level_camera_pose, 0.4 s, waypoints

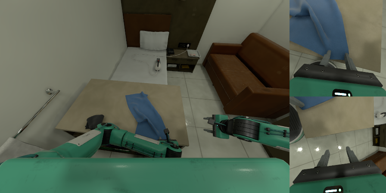R 369 554 245, -11 87 48, 11 -47 88, 56. L 132 686 200, 1 81 58, 100 0 -2, 46. Base. Head 0 50. Camera 1504, 0 77 64, 100 0 0
R592638311489587548511453588056 L533671300501581558600500498046 B500500500 E500500

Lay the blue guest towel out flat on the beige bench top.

R591640311488589544511457589058 L532665301501582558600500498049 B500500501 E500499
